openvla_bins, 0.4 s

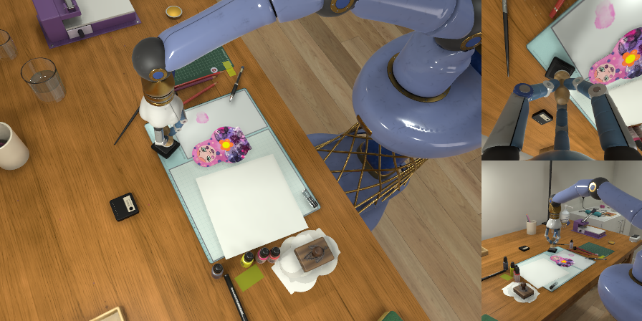R -177 -64 863, -10 45 89, 80 57 -19, 8, tips 0 -12 145, 11 6 146, -10 6 145. Camera 831, 10 -44 -89

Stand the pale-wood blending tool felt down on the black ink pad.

127 129 129 128 128 128 0 128 128 128 128 128 128 128 128 128
